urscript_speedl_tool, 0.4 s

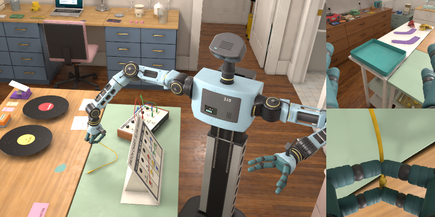R -355 1319 1665, 0 100 0, -64 0 -77, 0, tips 19 -5 108, 19 6 108, -19 5 107, -19 -5 106. L 385 903 965, -81 15 -56, -57 0 82, 112, tips 19 66 131, 19 -66 131, -19 -66 131, -19 66 131. Base. Camera 1374, 1 54 84, 100 -2 0

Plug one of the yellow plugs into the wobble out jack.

speedl(in_tool([-0.003, -0.071, -0.019, 0.01, 0.01, 0.53]), a=5) # right
rq_move(255) # right
set_thumb([0.000, 0.000, 0.000]) # right
set_index([0.000, 0.000, 0.000]) # right
set_middle([0.000, 0.000, 0.000]) # right
set_ring([0.000, 0.000, 0.000]) # right
speedl(in_tool([0.000, 0.000, 0.000, 0.00, 0.00, 0.00]), a=5) # left
rq_move(0) # left
set_thumb([0.000, 0.000, 0.000]) # left
set_index([0.000, 0.000, 0.000]) # left
set_middle([0.000, 0.000, 0.000]) # left
set_ring([0.000, 0.000, 0.000]) # left
set_base([0.000, 0.000, 0.000])
